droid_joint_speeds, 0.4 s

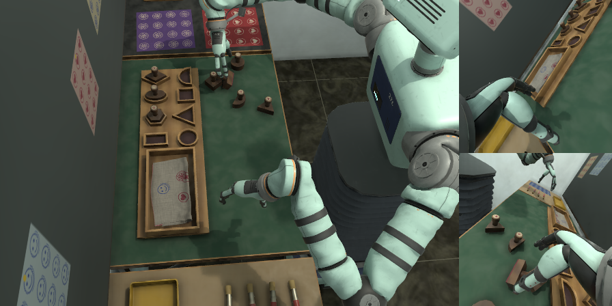R joints 43 68 -28 83 144 -103 -20, 470 -336 94, -29 7 -95, 29 96 -2, 78, tips 12 -6 105, 18 83 106, 3 85 105. L joints 45 52 -28 129 79 -110 81, 473 173 137, 0 1 -100, -97 26 0, 81, tips 13 10 103, 18 -89 104, 3 -90 106. Torso joints 206. Base. Camera 581 623 1095, -7 -53 -85, -100 9 3

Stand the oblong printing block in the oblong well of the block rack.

[0.07, -0.19, -0.12, -0.31, 0.09, -0.23, -0.18, 0.03, 0.000, 0.000, 0.000, 0.000, 0.000, 0.000, 0.000, 0.000, 0.000, 0.00, 0.00, 0.00, 0.00, 0.00, 0.00, 0.00, 0.00, 0.000, 0.000, 0.000, 0.000, 0.000, 0.000, 0.000, 0.000, 0.000, 0.000, 0.000, 0.000, 0.000]
